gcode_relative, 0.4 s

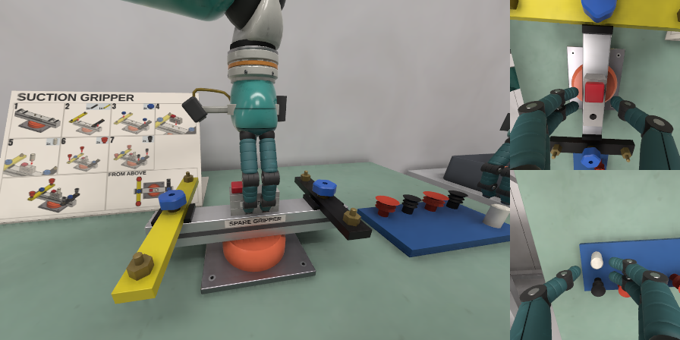R 254 -570 88, 0 0 -100, 25 97 0, 40, tips 0 -29 146, 12 28 147, -12 28 147. L 404 -130 110, 0 0 -100, 97 -25 0, 46, tips 0 31 145, 12 -31 147, -12 -31 147. Base. Head -24 20. Camera 193 -38 228, 86 -38 -34, -41 -91 0

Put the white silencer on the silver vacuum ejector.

T1 G91 G1 X0.0 Y0.0 Z0.0 A0.0 B0.0 C0.0 S40.2
T2 G91 G1 X0.0 Y0.0 Z10.0 A0.0 B0.0 C0.0 S50.0
T2 M100 (thumb) 0.0 1.0 0.0
